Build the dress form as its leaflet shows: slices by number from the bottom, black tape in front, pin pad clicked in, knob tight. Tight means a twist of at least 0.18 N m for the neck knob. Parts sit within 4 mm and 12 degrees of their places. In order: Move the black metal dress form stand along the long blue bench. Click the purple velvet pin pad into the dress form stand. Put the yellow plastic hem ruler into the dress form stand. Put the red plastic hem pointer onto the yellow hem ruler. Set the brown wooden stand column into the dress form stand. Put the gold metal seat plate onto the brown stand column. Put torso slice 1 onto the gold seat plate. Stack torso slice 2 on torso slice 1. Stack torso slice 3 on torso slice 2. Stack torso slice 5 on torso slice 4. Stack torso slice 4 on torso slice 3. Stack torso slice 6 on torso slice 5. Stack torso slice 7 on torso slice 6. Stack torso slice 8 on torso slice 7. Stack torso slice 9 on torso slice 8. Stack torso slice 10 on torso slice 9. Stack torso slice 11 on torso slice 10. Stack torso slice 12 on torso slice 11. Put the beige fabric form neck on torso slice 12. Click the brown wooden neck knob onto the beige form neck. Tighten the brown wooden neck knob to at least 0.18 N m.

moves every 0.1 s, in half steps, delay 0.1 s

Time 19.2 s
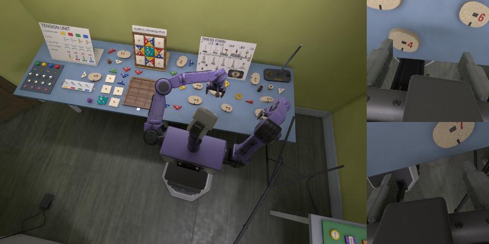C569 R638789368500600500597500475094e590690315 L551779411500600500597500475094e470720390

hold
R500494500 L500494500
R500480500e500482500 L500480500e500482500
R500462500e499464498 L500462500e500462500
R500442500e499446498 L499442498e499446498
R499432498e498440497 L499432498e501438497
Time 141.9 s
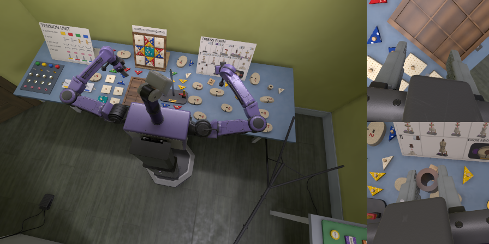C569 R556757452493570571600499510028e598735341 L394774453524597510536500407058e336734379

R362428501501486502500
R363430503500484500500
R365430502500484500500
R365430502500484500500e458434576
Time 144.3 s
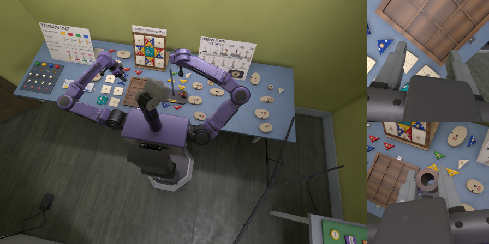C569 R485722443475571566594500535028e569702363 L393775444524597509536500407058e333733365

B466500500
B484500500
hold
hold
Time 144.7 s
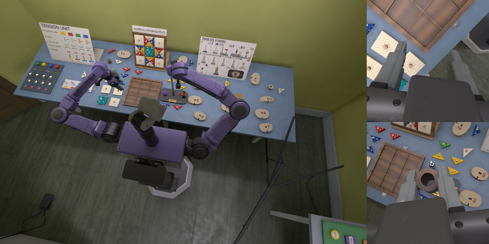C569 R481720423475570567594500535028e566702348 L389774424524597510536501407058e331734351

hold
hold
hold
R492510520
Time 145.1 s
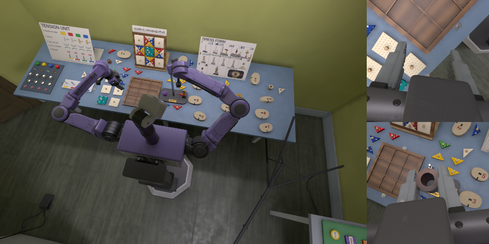C569 R482721426475570567594500535028e566702349 L390775427524597509536500407058e331734351

R484524550
R478534569
R473532570
R480522548
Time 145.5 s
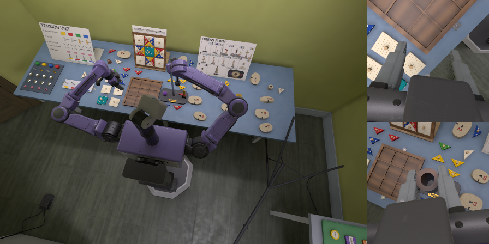C569 R480722429475570567594500535028e564703352 L390774426524597510536500407058e331734351

R490512527
hold
hold
hold
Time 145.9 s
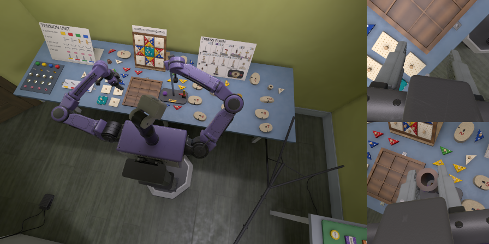C569 R477726436475570567594500535028e561703355 L389775426524597510536500407058e331734351

hold
R497514502e500510507
R496530505502502499500e501514512
R496542505
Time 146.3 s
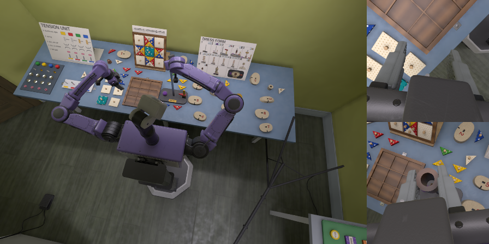C569 R477726437475570567594500535028e561704356 L389775426524597510536500407058e331734351

R499542506
R500530503500500500500
hold
hold
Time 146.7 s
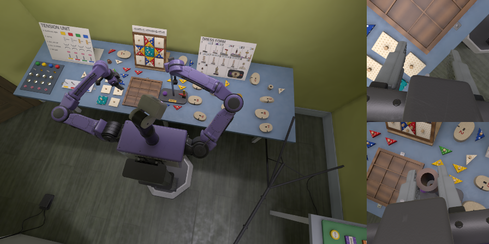C569 R477732437476570568594499534028e561706357 L390775426524597510536500407058e331734351

hold
R502500499
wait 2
R500510500
R500520500
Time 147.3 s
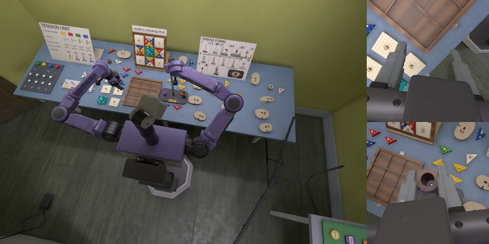C569 R477733437476570567594500534028e561706357 L390775426524597510536500407058e331734351

R500530500
R502530499
R502522499
hold
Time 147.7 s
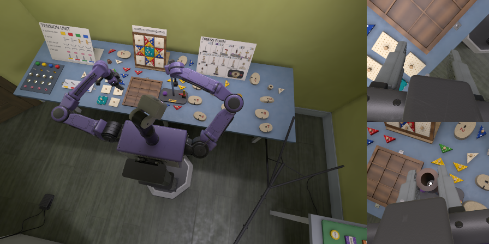C569 R477737437476570567594499534028e562707357 L390775426524597510536500407058e331734351

hold
R500502500
hold
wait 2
R500532500
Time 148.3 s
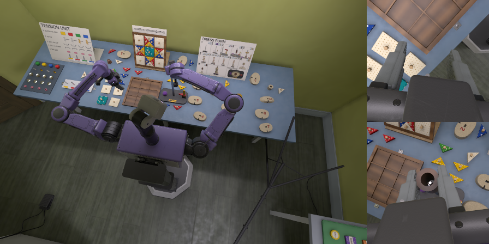C569 R477738437476570567594500534028e562707357 L390775426524597510536500407058e331734351

R500566500e510528510
R500602500e511540516
R500618503e511548519
R498628501e509548520
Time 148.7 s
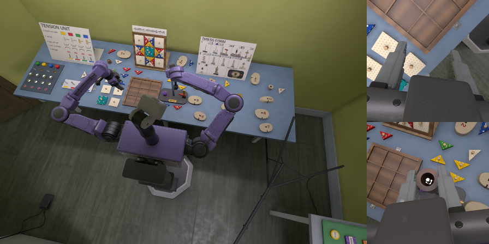C569 R477748437476570567594499534028e563710359 L389775426524597510536500407058e331734351

R499632498e508552521
R499632498e508556521
R499632498
R500630497
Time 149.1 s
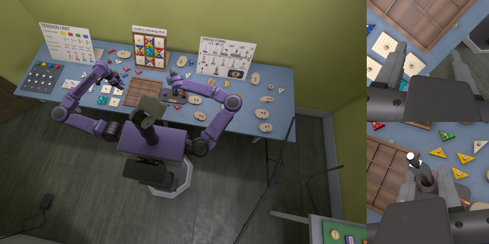C569 R477768438476570567594499534028e564718362 L390774426524597510536500407058e331734351

R500630497
R500630497e496568522
R500630497e498576521
R500632497e492576520
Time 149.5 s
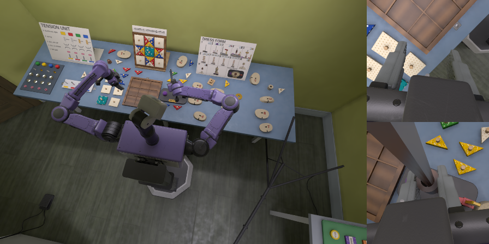C569 R477788437476570567594499534028e564727365 L390775426524597510536500407058e331734351

R499630498e493576517
R500622497
R500606500
R500586497
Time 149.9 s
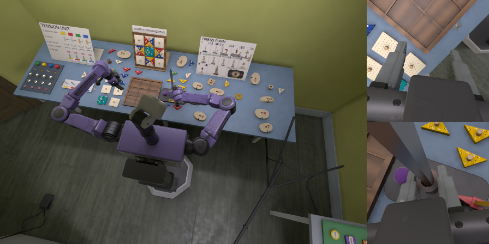C569 R477807438476570567594500534028e562738368 L390774426524597510536500407058e331734351

R502562499
R500538497
hold
hold
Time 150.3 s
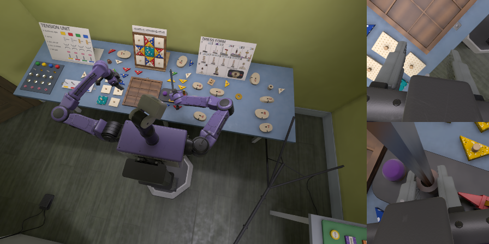C569 R477817437476570567594499534028e561745369 L390775426524597510536500407058e331733351

hold
hold
R500502500500500500520
hold
hold
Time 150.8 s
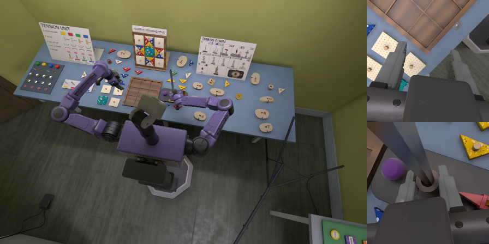C569 R477818437476570567594500534045e561746369 L390775426524597510536500407058e331733351

hold
R504490485
R515474458
R533458433500500500526
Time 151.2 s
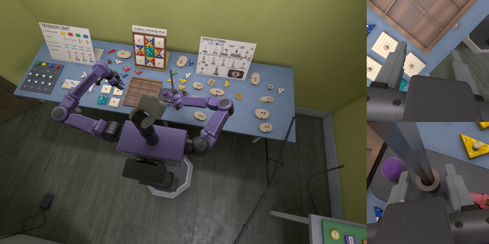C569 R477817436476570567594500534048e561746369 L389775426524597510536500407058e331733351

R554448413497500500500
R584456422494502499500
R613476448492502499500
R635498476490504497500e583478403
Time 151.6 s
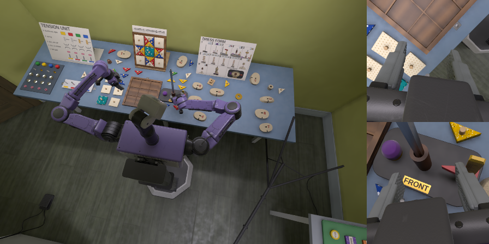C569 R486810425476570567594500534074e570741362 L390775426524597510536500407058e331733351

R647510494488504496500e574484400
R655514501488504496500e564488399
R656514503488502496500e555488401
R654514504488502496500e545492407
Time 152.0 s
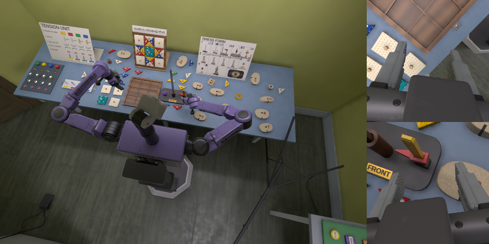C569 R508811424478575563595500533074e582738347 L390775426524597509536500407058e331734351

R654514504488504496500e538492412
R654516504488504496500e528500424
R654516504488504496500
R656516503488504496500
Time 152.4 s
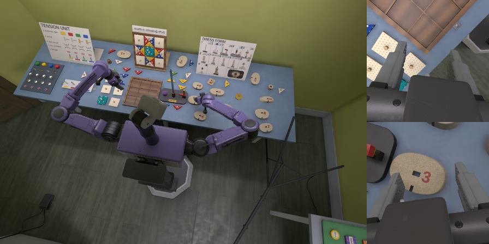C569 R531814425481579558595500531074e589737334 L390775426524597510536500407058e331734351

R656514503488502496500
R655514501488502496500
R653514503489502495500
R652514501489504495500
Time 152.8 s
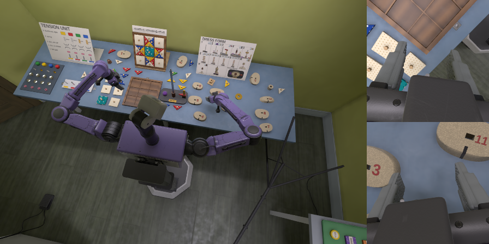C569 R555816425483583553595501530074e592737325 L390774426524597510536500407058e331734351

R652514501489504495500
R653514503488504496500e502512499
R653516503488502496500
R654514504488502496500
